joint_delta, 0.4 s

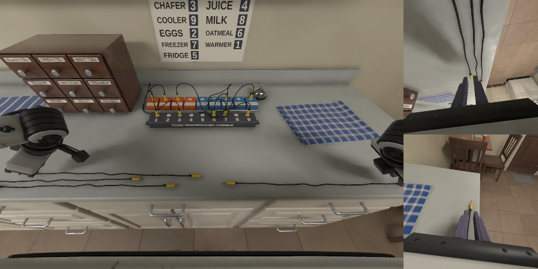R joints 97 90 -113 125 45 -104 -54, 316 -579 49, 0 -70 -71, -100 1 0, 17. L joints 103 73 -120 124 55 -109 -40, 352 506 51, 0 71 -71, -100 -1 0, 17. Torso joints 398. Base. Head 0 50. Camera 147 0 449, 64 0 -77, 0 -100 0

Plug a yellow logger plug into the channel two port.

L488547489472448547443500 B500500500
